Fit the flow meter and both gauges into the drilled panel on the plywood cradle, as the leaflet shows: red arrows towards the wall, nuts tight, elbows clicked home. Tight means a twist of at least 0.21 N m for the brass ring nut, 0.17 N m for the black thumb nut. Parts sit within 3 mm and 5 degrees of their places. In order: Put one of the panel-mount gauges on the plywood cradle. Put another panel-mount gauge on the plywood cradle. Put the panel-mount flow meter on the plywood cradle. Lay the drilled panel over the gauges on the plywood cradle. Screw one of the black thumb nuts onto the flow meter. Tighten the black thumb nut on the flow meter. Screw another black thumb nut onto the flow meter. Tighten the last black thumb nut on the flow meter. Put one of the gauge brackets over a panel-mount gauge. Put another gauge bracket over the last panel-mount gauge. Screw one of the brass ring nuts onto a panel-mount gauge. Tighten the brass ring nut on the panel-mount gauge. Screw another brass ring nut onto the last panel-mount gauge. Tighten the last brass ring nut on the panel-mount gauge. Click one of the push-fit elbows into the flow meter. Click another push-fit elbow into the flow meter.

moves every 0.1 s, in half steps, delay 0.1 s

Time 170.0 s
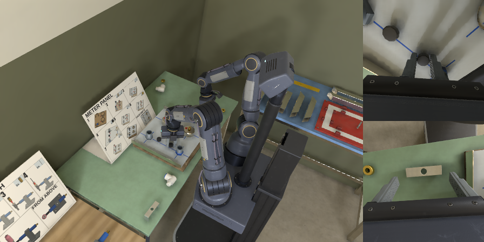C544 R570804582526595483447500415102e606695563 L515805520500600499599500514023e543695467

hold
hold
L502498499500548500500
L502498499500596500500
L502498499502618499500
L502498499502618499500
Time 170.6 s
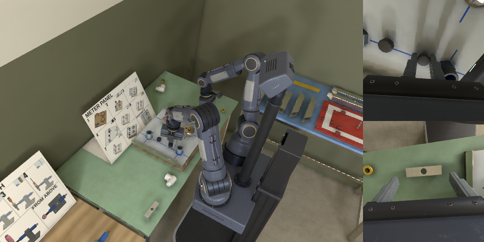C544 R570804582526595483447500415102e606695563 L515805520500600500591500460023e539696464

L502498499500620500500
L502498499500622500500
L502498499500622500500
L502498499500620500500
L502498499500616500500e468512485
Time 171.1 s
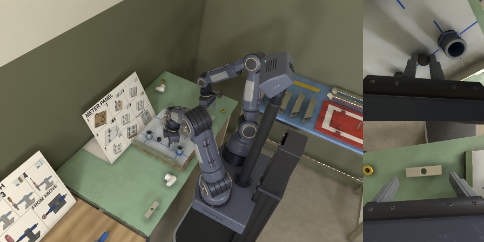C544 R570804582526595483447500415102e606695563 L515805520500600500505500400023e532698460

L504498499500620500500
L504498499500622500500
L504498499498618501500
L504498499498618501500
L504498499500620500500
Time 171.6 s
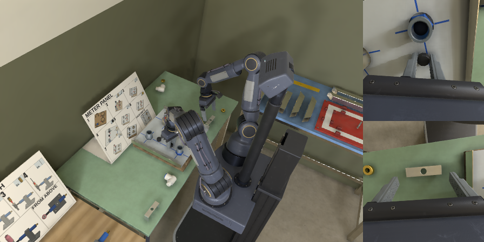C544 R570804582526595483447500415102e606695563 L515805520500600500413500450023e525701456

L501498498500618500500
L501498498500618500500
L501498498498620501500
L501498498500620500500
L502498499500620500500
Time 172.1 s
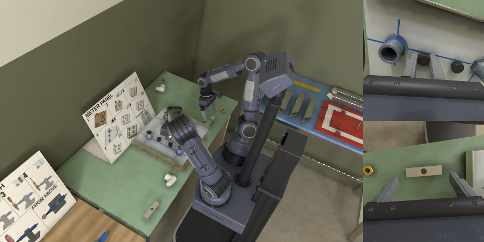C544 R570804582526595483447500415102e607695563 L515805520500600500415500553023e518704454

L502498499500620500500
L502498499500616500500
L501498498500620500500
L501498498500620500500e469524487
L502498499500614500500
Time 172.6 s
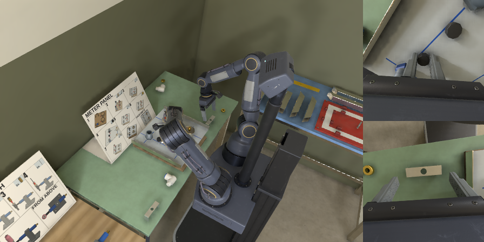C544 R570804582526595483447500415102e607696563 L515805520500600500510500600023e511709451

L502498499500594500500
L502498499500572500500
L502498499500564500500
L502498499500560500500
L502498499500538500500
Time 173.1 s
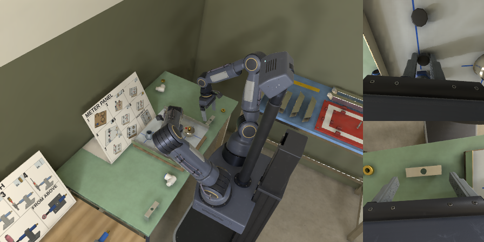C544 R570804582526595483447500415102e607696563 L515805520500600499571500570023e506713449

L502498499500514500500
hold
hold
L502498499502502499515
hold
hold
